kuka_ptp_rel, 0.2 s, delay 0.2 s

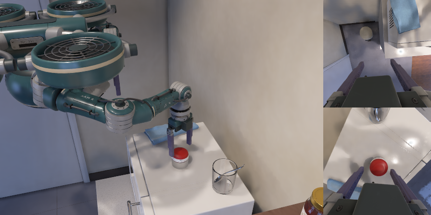R joints 78 42 -80 73 80 -89 92, 417 -249 77, 1 0 -100, -87 -48 -1, 80. L joints 88 35 -75 129 97 -102 95, 240 97 170, 0 0 -100, 0 -100 0, 80. Torso joints 910. Camera 171 -1022 761, 19 82 -53, 97 -25 -3

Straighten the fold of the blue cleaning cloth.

R: PTP_REL {A1 -0.19, A2 -4.38, A3 0.35, A4 -1.10, A5 -0.75, A6 1.96, A7 -10.58}
R: GRIP(40.0)
